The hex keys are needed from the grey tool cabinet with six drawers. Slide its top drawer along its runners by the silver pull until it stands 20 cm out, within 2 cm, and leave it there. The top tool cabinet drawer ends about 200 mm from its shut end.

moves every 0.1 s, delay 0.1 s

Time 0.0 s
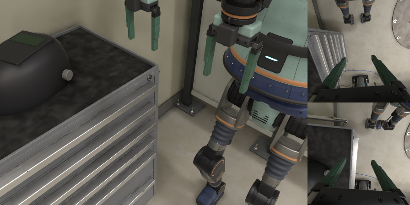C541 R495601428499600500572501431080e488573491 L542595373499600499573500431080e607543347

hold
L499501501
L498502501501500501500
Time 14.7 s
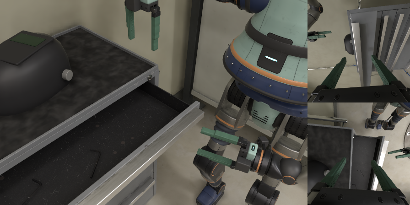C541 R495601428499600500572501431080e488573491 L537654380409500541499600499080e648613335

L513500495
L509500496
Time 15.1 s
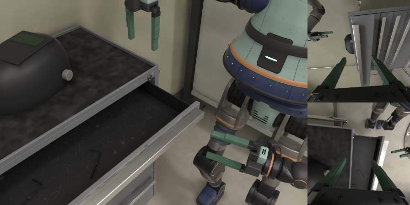C541 R495601428499600500572501431080e488573491 L542654378409500541499600499080e651612335

hold
L500500500
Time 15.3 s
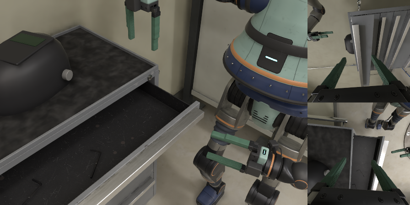C541 R495601428499600500572501431080e488573491 L542654378409500541499600499080e651612335

hold
hold
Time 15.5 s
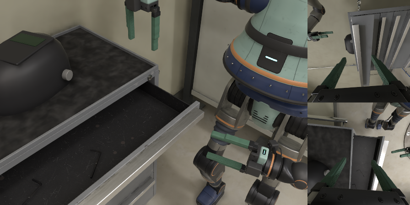C541 R495601428499600500572501431080e488573491 L542654378409500541499600499080e651612335

hold
hold
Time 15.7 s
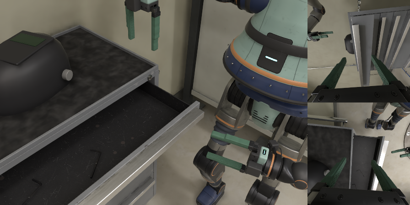C541 R495601428499600500572501431080e488573491 L542654378409500541499600499080e651612335

hold
hold
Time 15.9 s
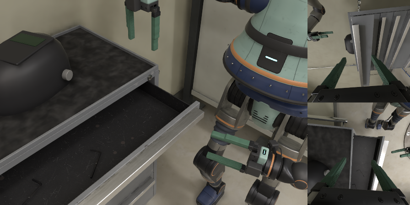C541 R495601428499600500572501431080e488573491 L542654378409500541499600499080e651612335

done
